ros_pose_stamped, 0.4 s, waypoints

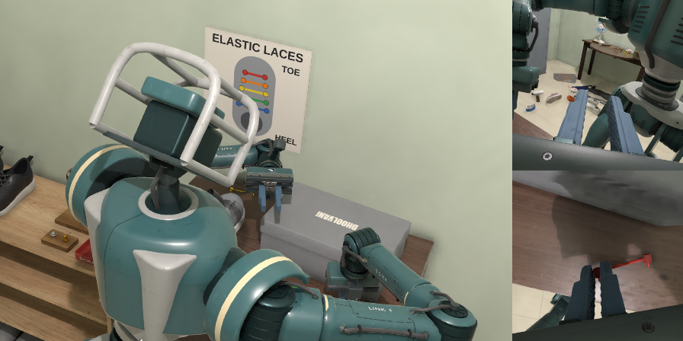R 436 -121 34, 14 15 -98, 74 -67 0, 8. L 394 98 199, -67 -74 -5, -75 67 1, 23. Base. Camera -545 -763 1113, 60 59 -54, 73 -68 7
right_pose: {position: {x: 0.4364, y: -0.1209, z: 0.0344}, orientation: {x: -0.909, y: -0.403, z: -0.096, w: 0.043}}
right_gripper: {position: 0.0080}
left_pose: {position: {x: 0.3944, y: 0.0979, z: 0.1989}, orientation: {x: 0.298, y: -0.662, z: 0.279, w: 0.629}}
left_gripper: {position: 0.0235}
base: {forward: 0.0000, left: 0.0000, turn_left: 0.000}

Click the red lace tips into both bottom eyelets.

right_pose: {position: {x: 0.4588, y: -0.1415, z: 0.0661}, orientation: {x: -0.909, y: -0.404, z: -0.095, w: 0.042}}
right_gripper: {position: 0.0066}
